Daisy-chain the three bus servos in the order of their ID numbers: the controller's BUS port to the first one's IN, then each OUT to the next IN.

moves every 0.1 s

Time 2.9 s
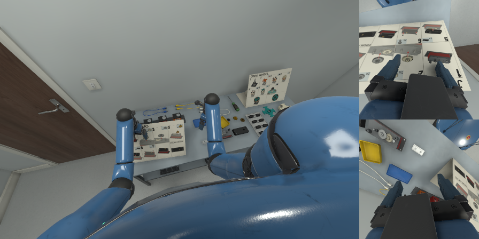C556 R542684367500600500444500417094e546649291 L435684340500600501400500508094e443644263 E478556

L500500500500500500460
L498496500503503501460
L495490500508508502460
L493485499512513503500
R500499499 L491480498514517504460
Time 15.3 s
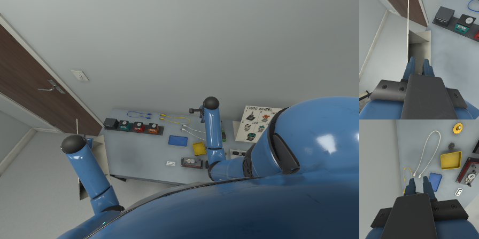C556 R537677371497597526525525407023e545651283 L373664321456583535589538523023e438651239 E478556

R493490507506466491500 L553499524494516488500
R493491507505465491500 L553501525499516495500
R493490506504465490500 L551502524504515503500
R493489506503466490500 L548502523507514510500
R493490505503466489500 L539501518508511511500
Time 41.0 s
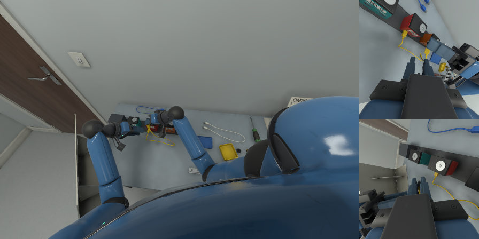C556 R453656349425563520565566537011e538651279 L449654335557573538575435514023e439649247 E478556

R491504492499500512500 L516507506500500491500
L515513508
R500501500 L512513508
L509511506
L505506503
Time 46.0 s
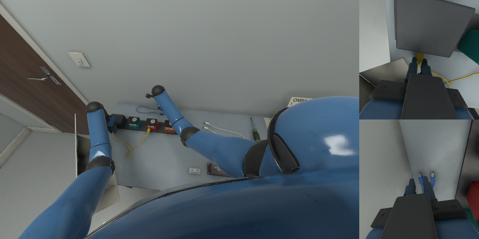C556 R472683399502596529493529405023e514631315 L391687351499600497600501490014e424631279 E478556

L501499505500500500500
L501499505
L501500506
L501500508
L501500508
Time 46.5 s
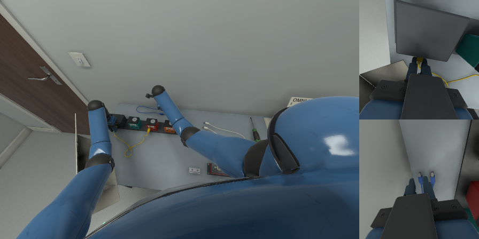C556 R471682399502596529493529405023e514631316 L392687354499600496600501490014e423629282 E478556

L501500508
L501500510
L501500512
L501500512
L501499508
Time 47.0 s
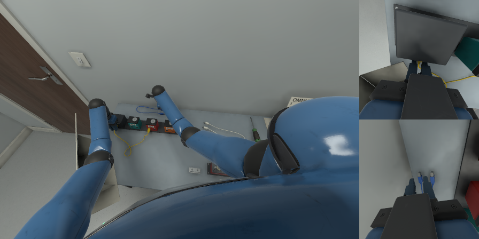C556 R471682400502596530493530405023e514631316 L392687356499600495600501490014e423626285 E478556

L500499506
L500499503
L500499501
L500499501
hold
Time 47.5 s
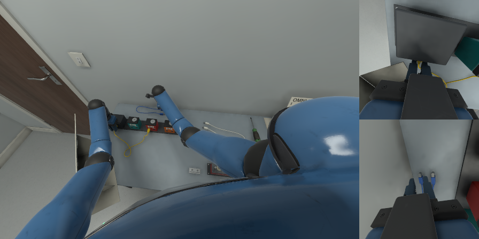C556 R471683399502596529493529405023e514631315 L392687354499600496600501490014e423628283 E478556

hold
R500509502
R500519504500501500500
R501520505
R501516505
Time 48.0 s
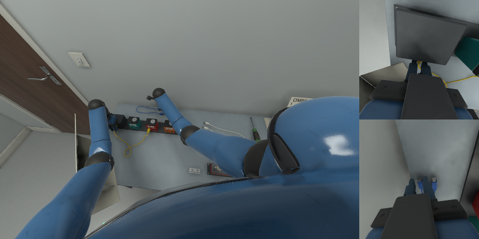C556 R472690401502596529492529405023e514630317 L392687355499600496600501490014e423628283 E478556

R500511503
R500506501
R500502500
R500501500
hold
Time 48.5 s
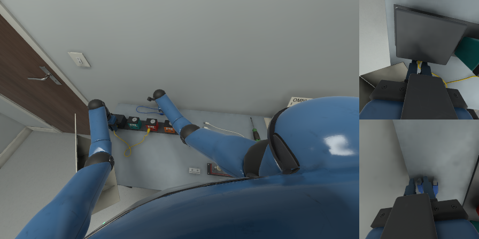C556 R472693402502596529492529405023e514629318 L392687355499600496600501490014e423628283 E478556

hold
R500499500500500500477
hold
hold
hold
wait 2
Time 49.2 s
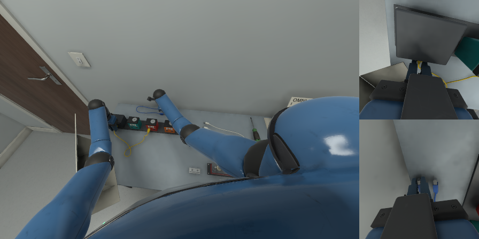C556 R472692402502596529492529405011e514629318 L392687355499600496600501490014e423628283 E478556

hold
hold
L500499500501500500510
L500499500501500500509
hold
hold
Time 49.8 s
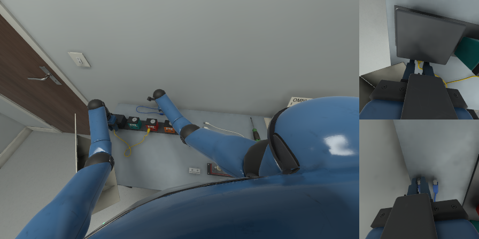C556 R472692402502596529492529405011e514629318 L392687355499600497600501490023e423628283 E478556

R500494500
R500481499
R500468497500499500500
R499461494500498500500
R497455488501497501500 L503492499
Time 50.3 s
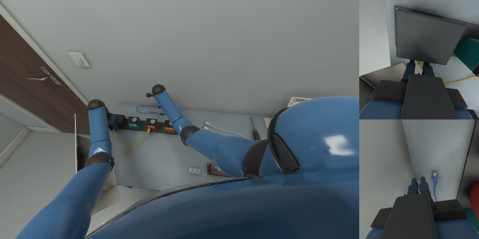C556 R471680400501596530493530405011e514630316 L392687355499600497600501490023e423628282 E478556

R496451480502494502500 L507480497500500502500
R495453471502490502500 L517473492502499504500
R492457462503486502500 L532472485504498505500
R490460458504480503500 L544474480507498504500
R489462458504474504500 L550476478512498501500
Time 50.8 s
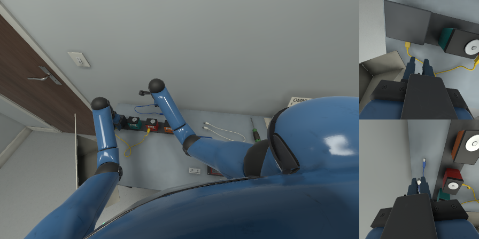C556 R468655383489593534514536408011e517637306 L405674349492600504599508493023e432637273 E478556

R488465461505469503500 L552476478515497496500
R489469467506466503500 L552474479517498490500
R492475468507465503500 L552473479517499484500
R496482464508465503500 L553472477515499480500
R499489460509466505500 L553470475512500475500
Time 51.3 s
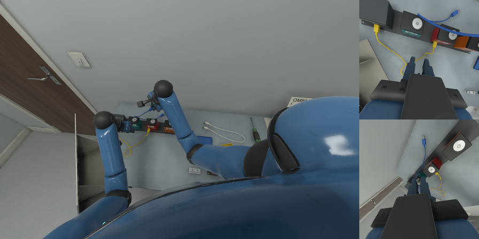C556 R464640363462588531562548438011e522643299 L434659337511593534599489497023e441648252 E478556

R502496457510466508500 L553468473508501470500
R505504456510467510500 L548467475504502468500
R507509457510469512500 L540469480501504469500
R508511463509474513500 L533476487499504474500
R507510471508480511500 L528485493499503480500
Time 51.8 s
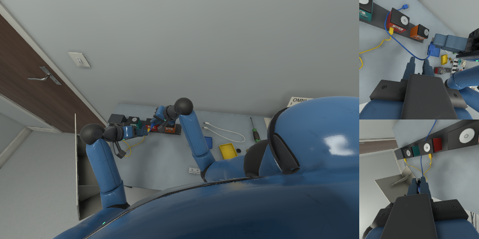C556 R467642340433572515572569491011e538651280 L458642326558571540580440491023e442651243 E478556

R504506481505487508500 L523496499499502487500
R501502492 L519507505499501494500
R500501499 L515512508
L511511507
R500500500 L507507504
